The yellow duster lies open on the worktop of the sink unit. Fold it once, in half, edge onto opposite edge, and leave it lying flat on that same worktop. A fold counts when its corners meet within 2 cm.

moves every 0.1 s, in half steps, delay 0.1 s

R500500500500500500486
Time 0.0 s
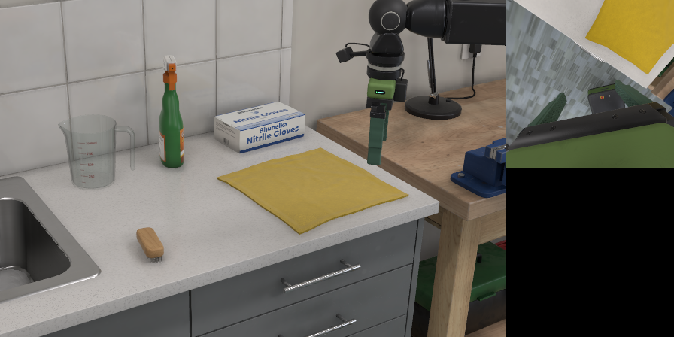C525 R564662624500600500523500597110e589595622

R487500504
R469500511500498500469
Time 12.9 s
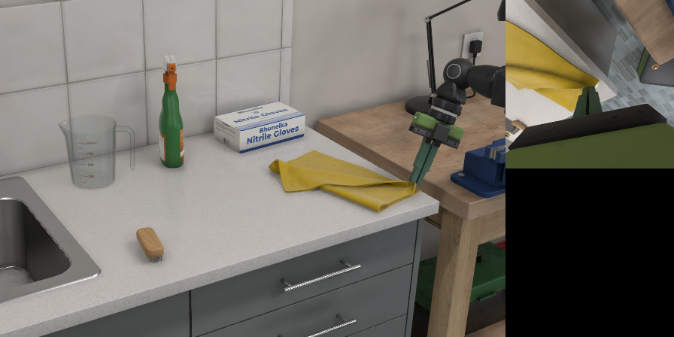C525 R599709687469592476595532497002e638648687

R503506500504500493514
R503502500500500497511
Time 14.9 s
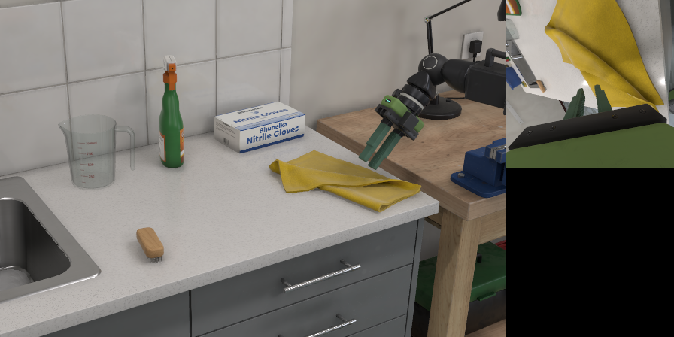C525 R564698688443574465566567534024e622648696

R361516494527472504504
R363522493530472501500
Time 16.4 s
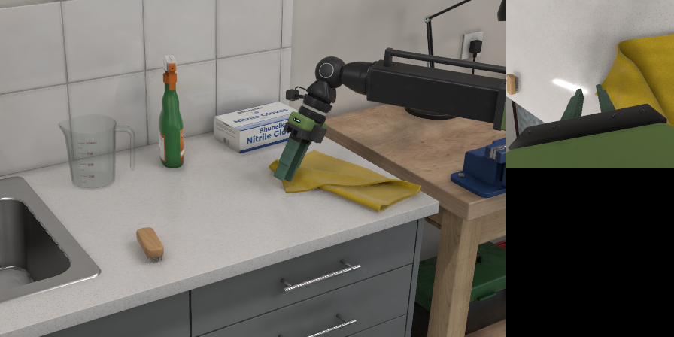C525 R522708687463590477549540577031e569648690

R517536494533486462500
R514532497535490456500
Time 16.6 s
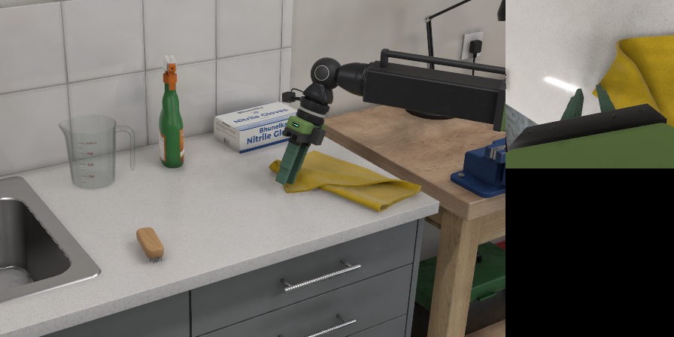C525 R524711686471594483548530582031e564648686

R510524499535494453500
R506512500530498459500
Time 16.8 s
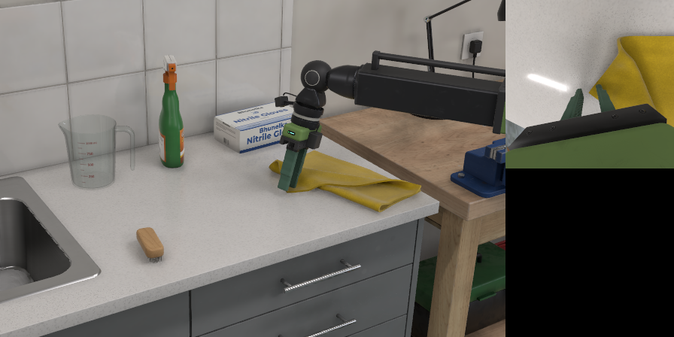C525 R525714686484598492549515586030e557648681

R503506503523500466500
R500502503513500479500
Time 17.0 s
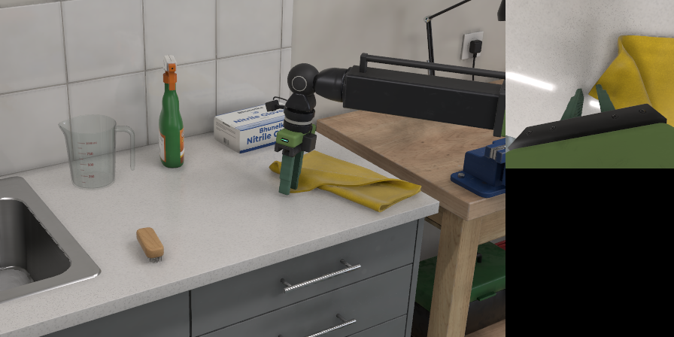C525 R525715686495600500549502587030e550648676

hold
R500500500
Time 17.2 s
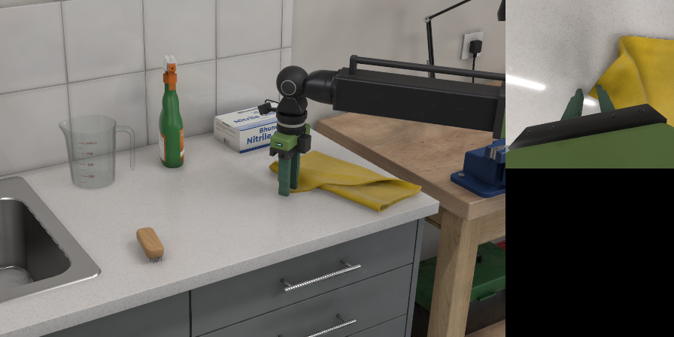C525 R525715686502600504549496587030e547648675

hold
hold
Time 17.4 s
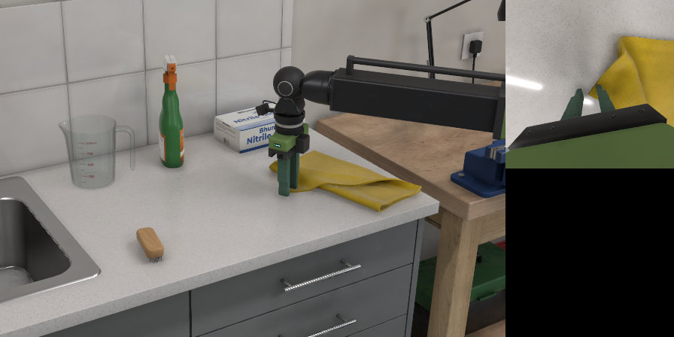C525 R525715686502600504549495587031e547648675

hold
R500502500
R500504500
R500506500
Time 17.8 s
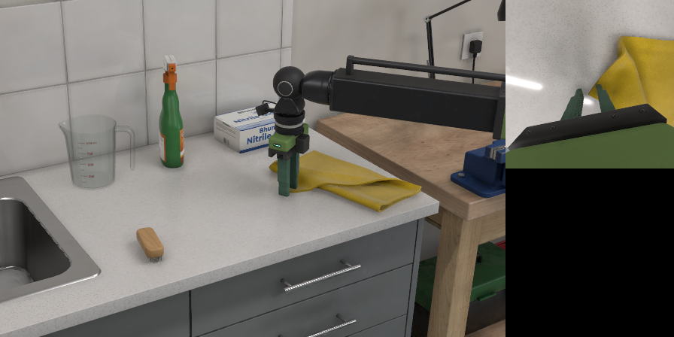C525 R525715686502600504549495587030e547648675

R500500500
hold
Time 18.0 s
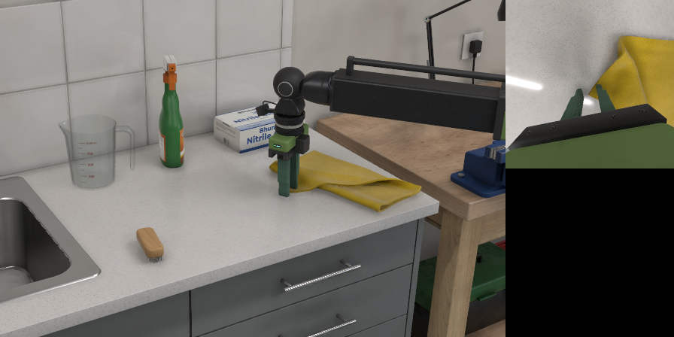C525 R525715686502600505549495587030e547648675

hold
hold
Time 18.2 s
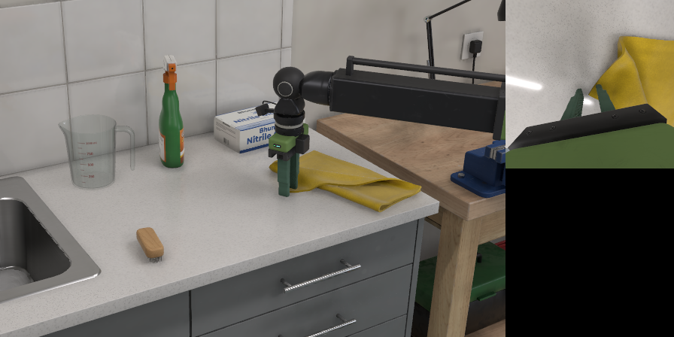C525 R525715686502600505549495587030e547648675

hold
R500500503500500500493
R501500504500500500485
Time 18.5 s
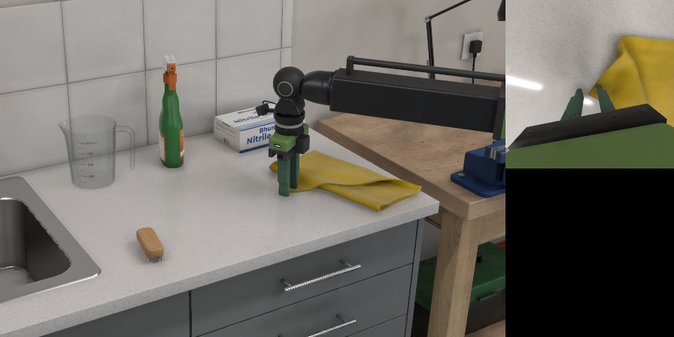C525 R525715686502600505549495587030e547648675

R503500506
R503500506499500501493
